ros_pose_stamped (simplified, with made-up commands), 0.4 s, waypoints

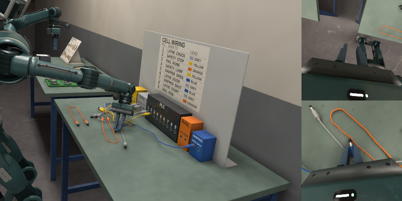R 529 -243 19, -35 -36 -86, -71 70 -1, 13. L 328 360 314, 0 0 -100, 0 -100 0, 28. Base. Camera 10 -1421 572, 48 82 -29, 87 -47 11
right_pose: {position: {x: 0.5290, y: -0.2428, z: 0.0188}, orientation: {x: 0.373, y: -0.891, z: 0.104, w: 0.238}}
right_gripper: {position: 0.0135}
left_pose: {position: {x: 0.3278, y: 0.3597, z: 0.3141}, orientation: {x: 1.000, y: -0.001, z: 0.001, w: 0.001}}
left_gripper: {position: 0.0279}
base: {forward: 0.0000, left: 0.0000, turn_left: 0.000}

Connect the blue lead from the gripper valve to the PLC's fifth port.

right_pose: {position: {x: 0.5285, y: -0.2420, z: 0.0227}, orientation: {x: 0.377, y: -0.889, z: 0.104, w: 0.238}}
right_gripper: {position: 0.0003}
left_pose: {position: {x: 0.3279, y: 0.3598, z: 0.3142}, orientation: {x: 1.000, y: 0.000, z: 0.000, w: 0.000}}
base: {forward: 0.0006, left: 0.0000, turn_left: 0.000}
